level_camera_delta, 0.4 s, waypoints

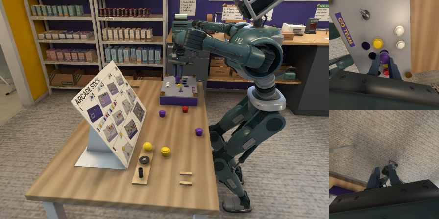R 224 450 1627, 0 100 0, 85 0 53, 25. L 77 467 1245, 0 100 0, -86 0 51, 24. Base. Camera 572, 0 49 87, 100 0 0

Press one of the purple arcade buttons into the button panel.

R500500500 L500501500500500500476 B500500500
